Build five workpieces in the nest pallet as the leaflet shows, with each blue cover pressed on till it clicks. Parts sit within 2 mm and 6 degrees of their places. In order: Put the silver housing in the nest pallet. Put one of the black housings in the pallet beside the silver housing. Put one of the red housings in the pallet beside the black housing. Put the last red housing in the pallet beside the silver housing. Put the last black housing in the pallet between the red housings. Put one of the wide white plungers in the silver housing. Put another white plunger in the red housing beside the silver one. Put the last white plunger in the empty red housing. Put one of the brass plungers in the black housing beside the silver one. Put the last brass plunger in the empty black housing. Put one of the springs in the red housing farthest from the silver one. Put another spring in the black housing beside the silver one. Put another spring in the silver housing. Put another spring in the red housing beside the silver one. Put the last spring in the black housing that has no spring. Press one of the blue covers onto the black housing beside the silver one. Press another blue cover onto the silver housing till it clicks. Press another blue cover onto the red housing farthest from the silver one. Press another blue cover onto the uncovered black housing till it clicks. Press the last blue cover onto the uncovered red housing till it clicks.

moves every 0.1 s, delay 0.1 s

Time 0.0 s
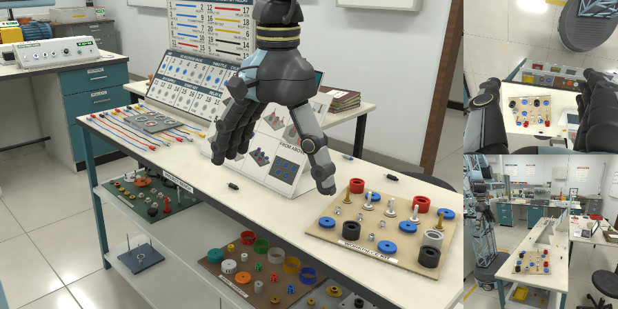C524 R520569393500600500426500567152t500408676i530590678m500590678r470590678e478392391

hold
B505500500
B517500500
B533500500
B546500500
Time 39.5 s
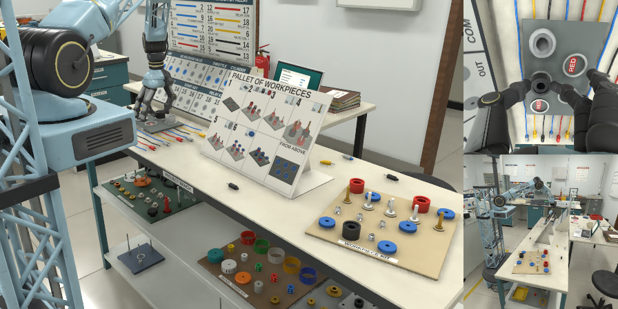C524 R429631655500600500423500436033t500471675i530595676m500528677r470595676e452491566

hold
hold
R500500500
hold
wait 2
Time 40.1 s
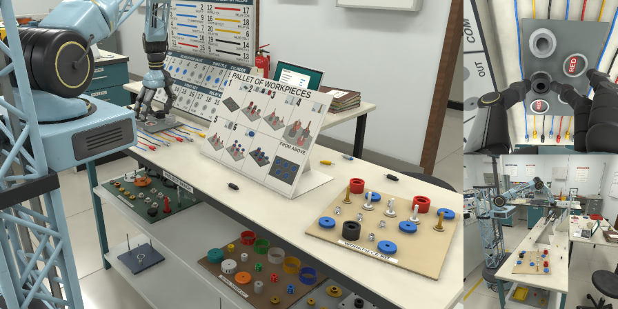C524 R429631655500600500423500436033t500471675i530595676m500528677r470595676e452492566

Rt500510498
Rt500505499m500492498
Rt500500499m500500501
Rt500499500m500501500
hold
Rt500499500m500501499
Rt500498500m500501500
Rt500494500i500504498m500505500r500504498
Rt500491500i500515492m500508500r500515492
Rt500493500i500520489m500507500r500520489
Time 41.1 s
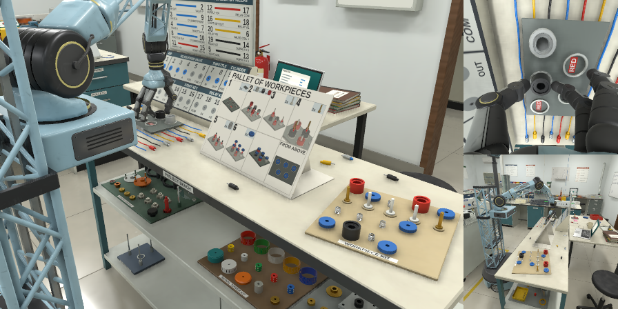C524 R429632655500600500423500436042t500466676i530597675m500532678r470596675e452492566

Ri500520488m500504500r500520488
Ri500515489r500515489
Ri500510492r500511491
Ri500507494
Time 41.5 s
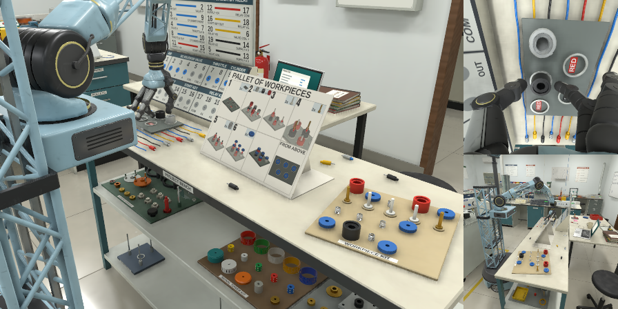C524 R429632655500600500423500436053t500461676i530619662m500537678r470618662e452492566

hold
Rr500502498
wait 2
R500498500
R500496499
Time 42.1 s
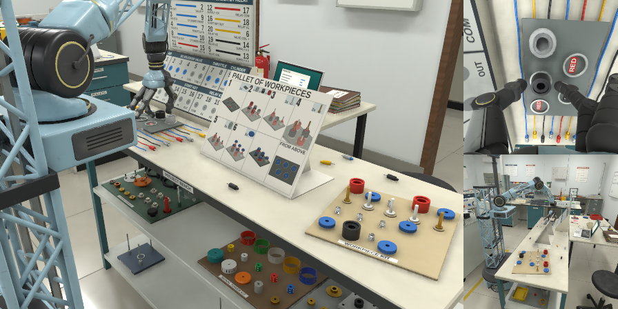C524 R429632655500600500423500436053t500461676i530624657m500537678r470624657e452492566

R500490499
R500483499
R500474498
R500467496
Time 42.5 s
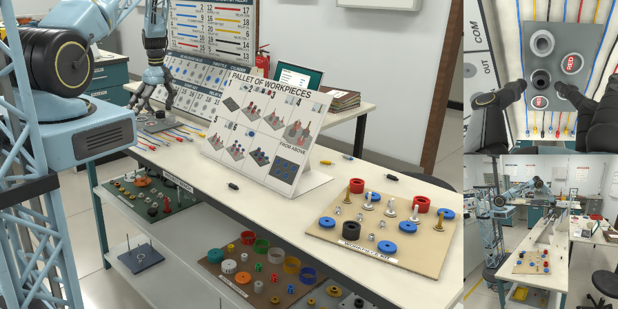C524 R429626655500600500423500436053t500461676i530624657m500537678r470624657e452489565

R504463489
R509464477
R516472461500502500500
R521484448499505500500
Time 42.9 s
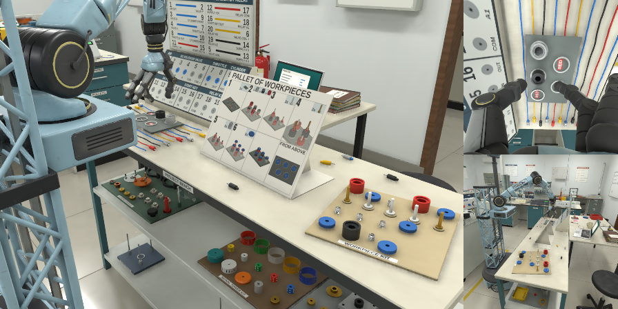C524 R431612648500600501423501436053t500461676i530624657m500537678r470624657e453478557

R527493437499509500500
R532496429499512501500
R534496423499515501500
R532497421499517501500
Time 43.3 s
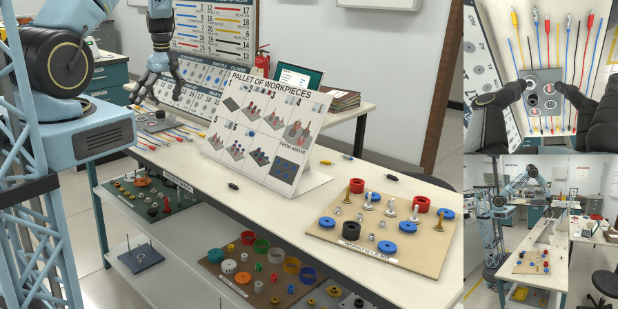C524 R441609625500600501417501445053t500461676i530624657m500537678r470624657e458461541

R531499420499518500500
R533499418499519500500
R537498418499520501500
R540498420499522501500
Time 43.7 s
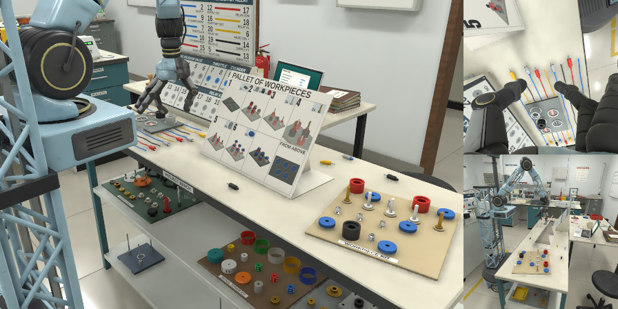C524 R454608592500600501405501468053t500461676i530624657m500537678r470624657e459446522

R542498422499523500500
R543498422498523500500
R544498423498523500500
R547501426499523500500
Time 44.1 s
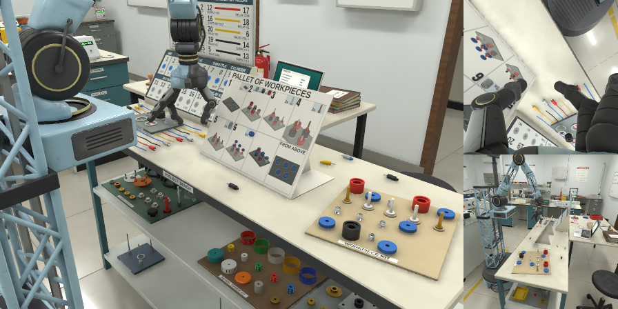C524 R474607554500600501400500505053t500461676i530624657m500537678r470624657e461437503

R547501431499523500500e506493468
R547500435499522500500e501494478
R547498438499521500500e501495481
R547499438499521500500e508498477
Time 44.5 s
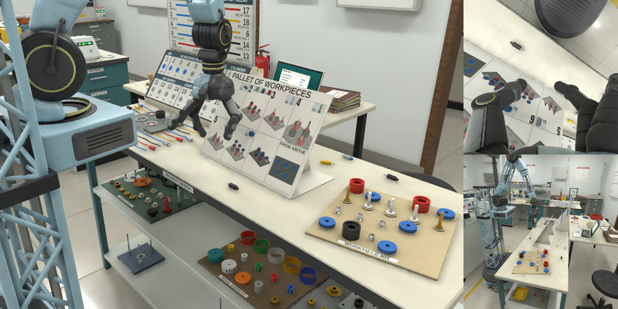C524 R493607526500600501407499536053t500461676i530624657m500537678r470624657e464433488

R548500437499522500500
R547500434499522499500
R546500432499523499500
R547501431499523499500
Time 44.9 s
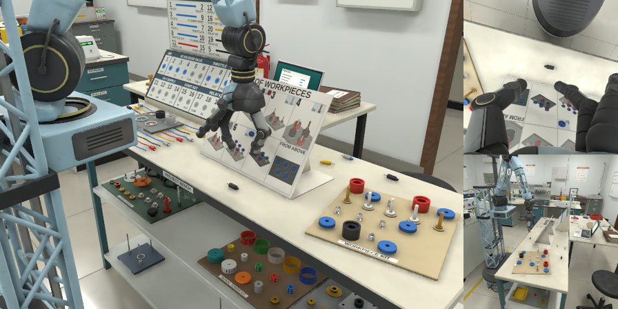C524 R513607499500600501423499564053t500461676i530624657m500537678r470624657e469433475

R551502432499523500500
R557502435499523500500
R562503440499523499500
R571503449499522499500e532522484
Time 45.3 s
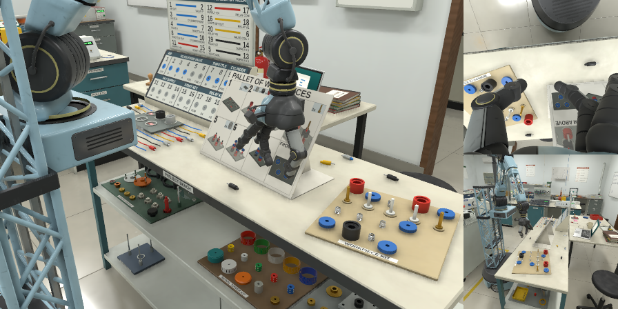C524 R535608471499600501449499586053t500461676i530624657m500537678r470624657e478437461

R578502460499520499500e536527491
R585501478499519499500e539532500
R588500497499518499500e541536509
R586502514499516499500e541540518
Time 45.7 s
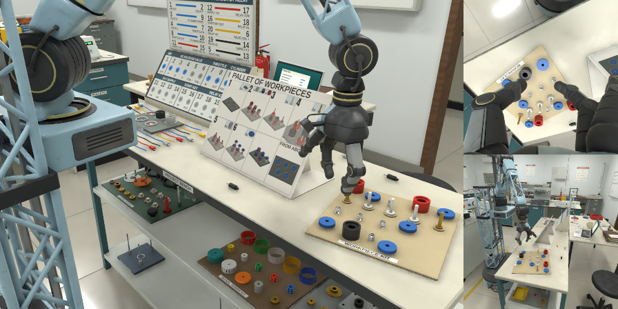C524 R563608456499600501473499596053t500460676i530624657m500537678r470624657e492448456

R580504523499515499500e539542522
R573505526500512499500e535543521
R567503524500509498500
R559504524500506498500
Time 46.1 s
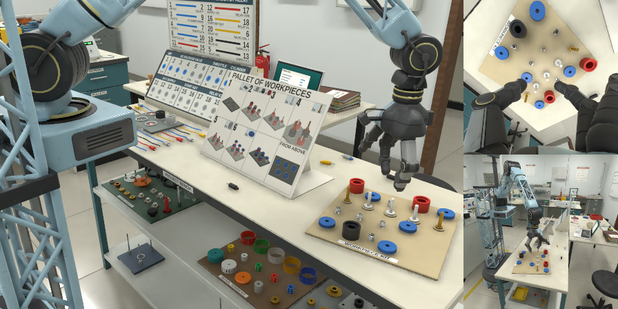C524 R601610464499600501497499600053t500460676i530624657m500537678r470624657e509466462

R551507524
R539515521
R528523515
R516525509500499499500
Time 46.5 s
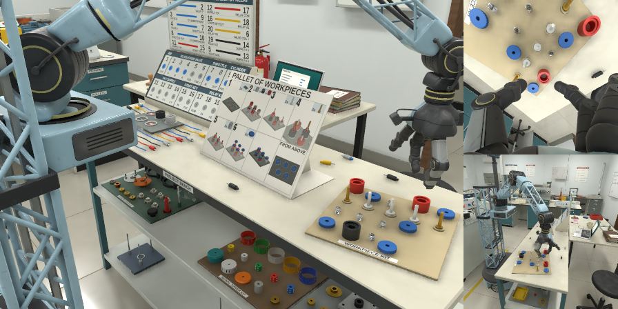C524 R620614472499600500501500600053t500460676i530624657m500537678r470624657e520483467

R506524506
R501518503
R499513502
R500506501
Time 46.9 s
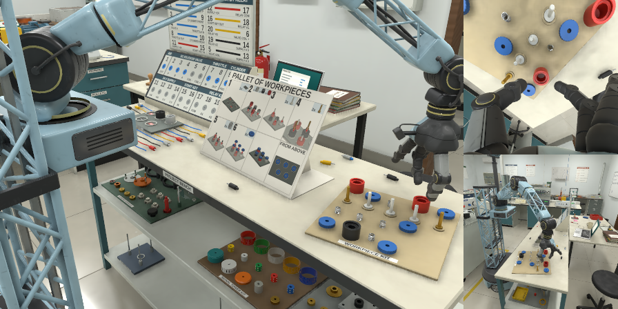C524 R623623473499600500500500600053t500460676i530624657m500537678r470624657e525493469

hold
hold
hold
R500502500
R500505500
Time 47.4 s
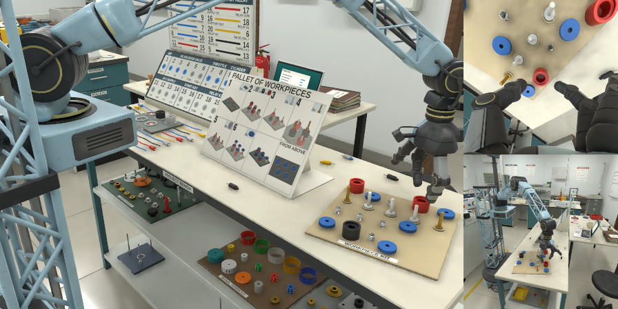C524 R623624474500600500500500600053t500460676i530624657m500537678r470624657e525493469

R500510501
R500514501
R500516501
R500514501
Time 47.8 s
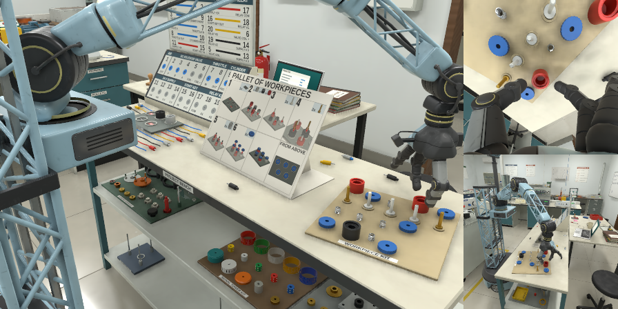C524 R623628474500600500500500600053t500460676i530624657m500537678r470624657e526496469

R499510501
R499506500
R500503500
R500501500
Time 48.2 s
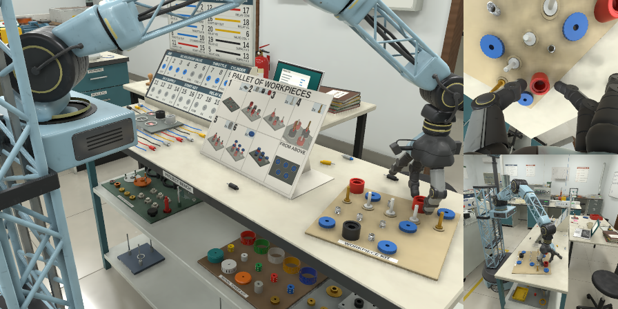C524 R623633474500600500500500600053t500460676i530624657m500537678r470624657e527499469

hold
Rt500502500m500499500
Rt500505500m500496500
Rt500508500m500492500
Rt500511500m500489500
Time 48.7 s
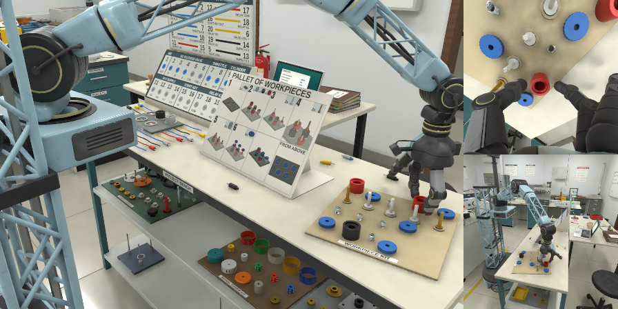C524 R623633474500600500500500600051t500462676i530624657m500537678r470624657e527499469

Rt500502500m500497500r500499501
Rt500506498i500497503m500492498r500496504
Rt500510497i500493506m500486496r500493506
Rt500512497m500483495r500492506
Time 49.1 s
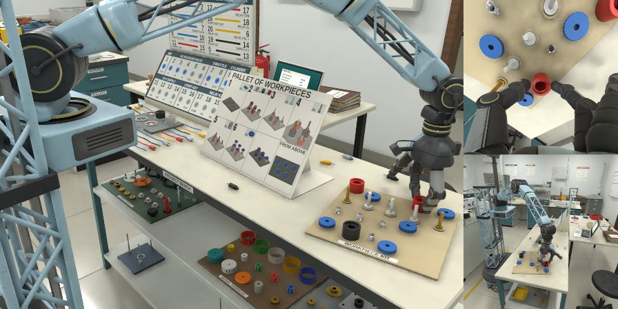C524 R623633474500600500500500600038t500468676i530624658m500529678r470624658e527499469

Ri500492506r500492506
Rt500511497i500492506r500492506
Ri500492506m500484495r500492505
Ri500492505r500492505
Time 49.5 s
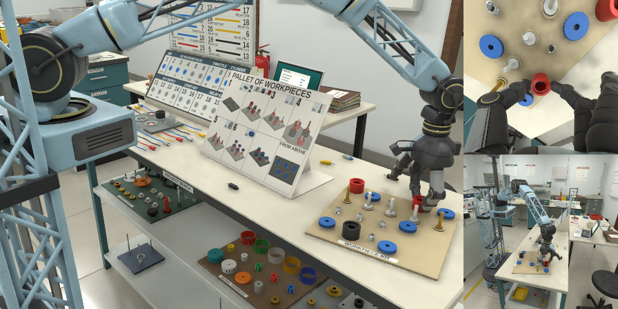C524 R623633474500600500500500600034t500470675i530615665m500528677r470614665e527499469

Ri500492505r500492505
R500499500i500493504r500492505
R500496500i500493504r500492505
R500492499i500494503r500491504
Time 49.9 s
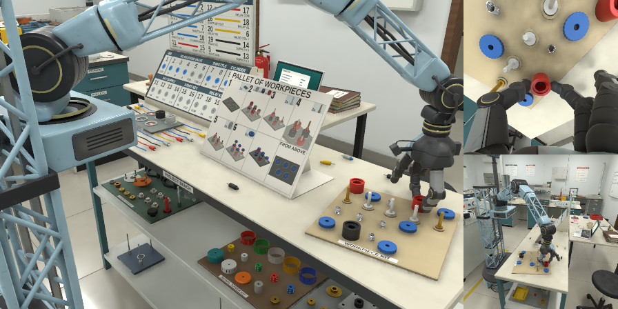C524 R623633474500600500500500600034t500470675i530606671m500528677r470605671e527499469

R500485500i500495503r500493503
R500478500i500496502r500495502
R499470499i500496502
R495464496
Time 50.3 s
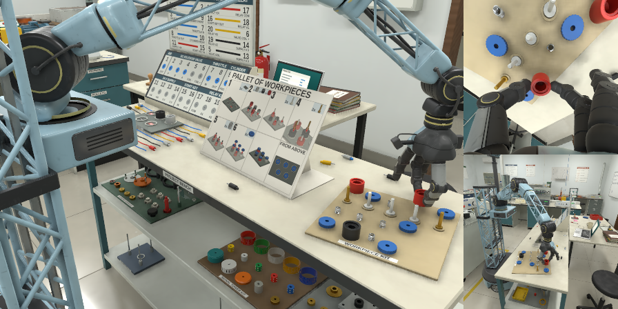C524 R623627474500600500500500600034t500470675i530599675m500528677r470596675e526495469

R483461493
R469463491
R453472486500498500500
R442484482500496501500e468450492
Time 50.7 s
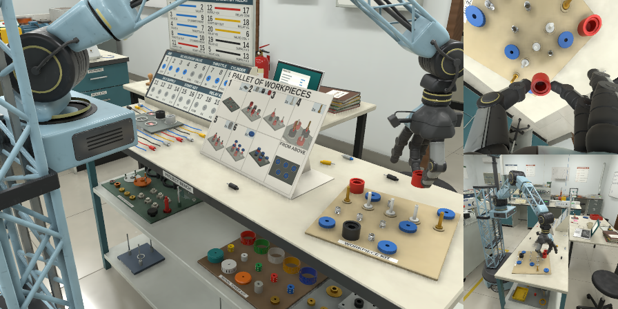C524 R617612471501600500500500600034t500470675i530597676m500528677r470595676e519480467

R433492479500493501500
R428495478500491501500
R421496482500490501500
R417497489500489501500
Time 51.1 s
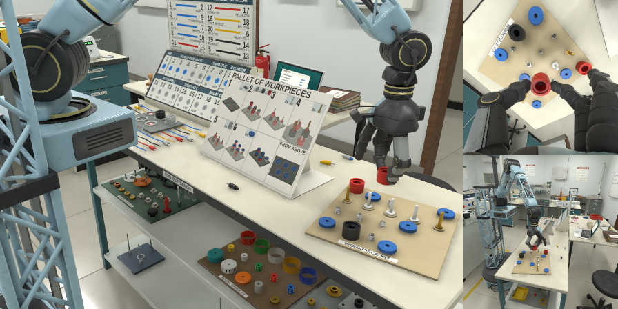C524 R590607463501600500491500600034t500470675i530597676m500528677r470595676e504460462

R413498504499487501500
R412499521500486502500
R416500539500485502500
R425502553500484502500
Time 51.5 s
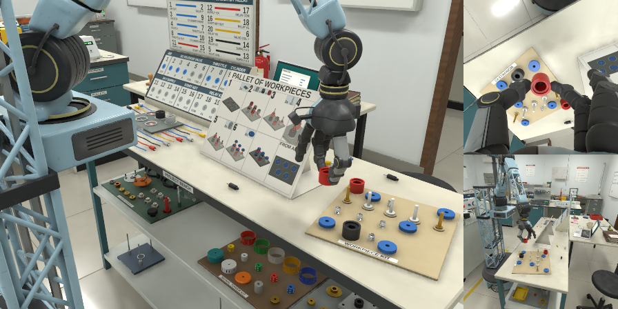C524 R559607463502600500476500597034t500470675i530597676m500528677r470595676e486443460

R435502564499483501500
R443502569500483501500e477489537
R447502572500483501500e482493532
R448502576500483501500e491498520
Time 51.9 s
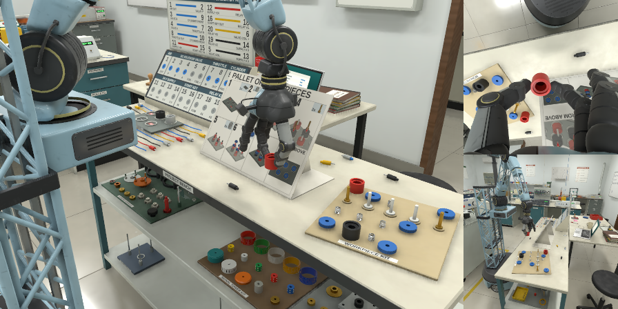C524 R526607489501600500451501587034t500470675i530597676m500528677r470595676e474436472

R448501575500482501500e493499517
R448498570501483501500
R448497565501484501500
R450499560501484501500
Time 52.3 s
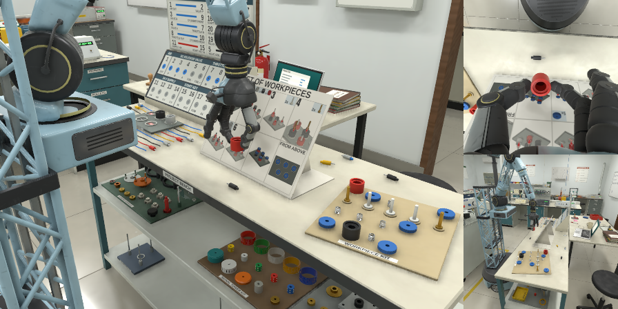C524 R507608515501600499433501574034t500470675i530597676m500528677r470595676e468434483

R454502558501485501500
R455502560501485501500
R455500564501485501500
R454500567500484501500
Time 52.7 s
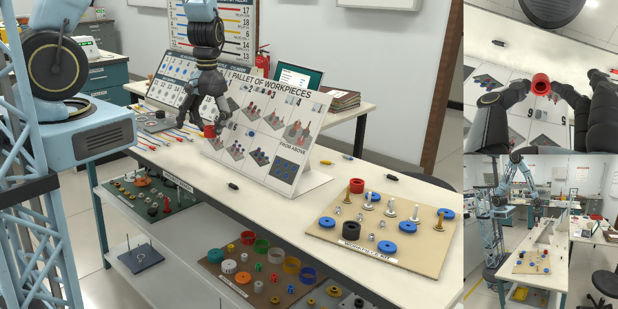C524 R487608541501600500418501558034t500470675i530597676m500528677r470595676e462435497

R452500572501484501500
R450500576501483500500
R452498579501483500500
R456498581501484500500
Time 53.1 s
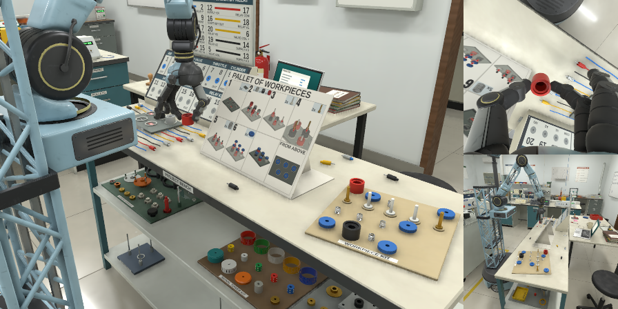C524 R464607574500600500406500534034t500470675i530597676m500528677r470595676e457440514

R460499583501485501500
R459501584501485501500
R456501584501486500500
R454502582501487500500
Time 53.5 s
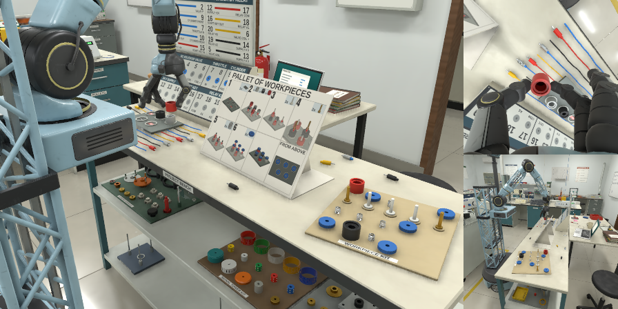C524 R446607608500600499401500512034t500470675i530597676m500528677r470595676e454451533

R457503581501488500500
R462505578501490500500
R466505571502492500500
R470507562502495500500
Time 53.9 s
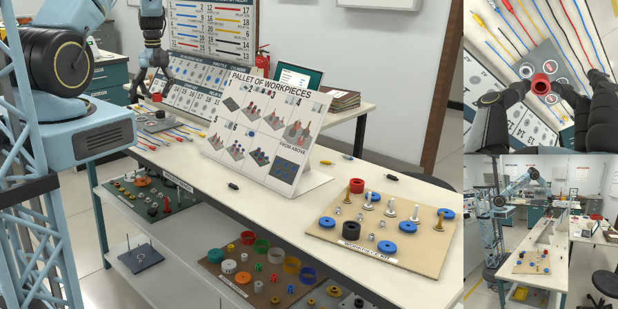C524 R428608642499600499400499494034t500470675i530597676m500528677r470595676e448469553

R476514551
R483523540
R490530526
R497531514
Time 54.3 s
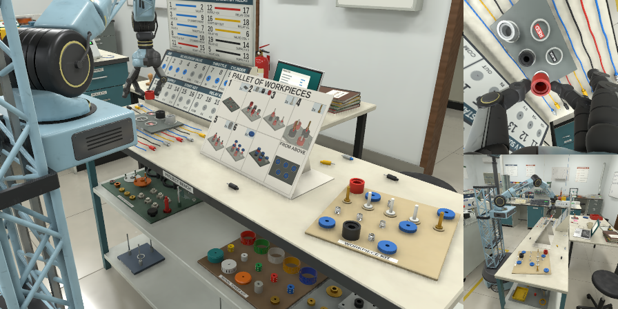C524 R417614665499600499401499490034t500470675i530597676m500528677r470595676e440487567

R501528505
R503522501
R501513500
R500507500
